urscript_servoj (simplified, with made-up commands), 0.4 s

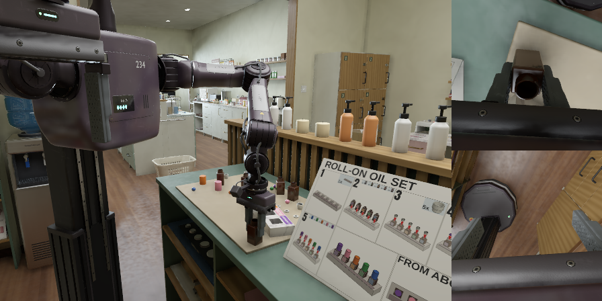R joints -5 131 15 106 -84 41 116, 402 -402 426, 0 0 -100, 0 -100 0, 110. L joints 90 38 -124 106 -57 -9 -136, 406 170 55, 0 0 -100, -93 37 0, 34. Torso joints 864. Base. Camera 666 -571 478, -42 88 -23, 90 43 -1
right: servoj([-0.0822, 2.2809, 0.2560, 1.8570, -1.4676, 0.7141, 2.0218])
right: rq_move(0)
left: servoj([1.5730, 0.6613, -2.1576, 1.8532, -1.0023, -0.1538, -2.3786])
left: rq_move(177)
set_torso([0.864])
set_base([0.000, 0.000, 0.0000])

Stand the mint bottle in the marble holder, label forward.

left: servoj([1.6236, 0.8126, -2.0819, 1.9687, -1.1152, -0.1459, -1.9798])
left: rq_move(203)
set_base([0.000, 0.000, -0.0002])
